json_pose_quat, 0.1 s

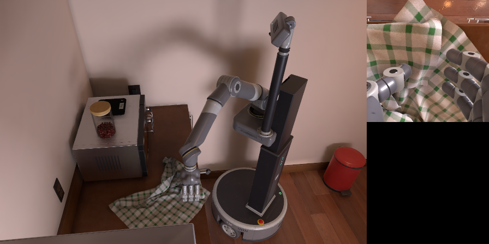R 71 688 964, -5 6 -100, -68 73 8, 51, tips 0 -38 176, 30 36 178, 0 36 178, -30 36 178. Camera -479 1373 2166, 50 -58 -64, -77 -64 -1
{"arm": {"position": [0.071, 0.688, 0.964], "rotation": [0.013, 0.368, -0.929, -0.038], "gripper": 0.051, "thumb": [0.000, -0.038, 0.176], "index": [0.030, 0.036, 0.178], "middle": [0.000, 0.036, 0.178], "ring": [-0.030, 0.036, 0.178]}}

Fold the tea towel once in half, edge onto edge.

{"arm": {"position": [0.070, 0.688, 0.962], "rotation": [0.012, 0.384, -0.923, -0.040], "thumb": [0.000, -0.039, 0.176]}}
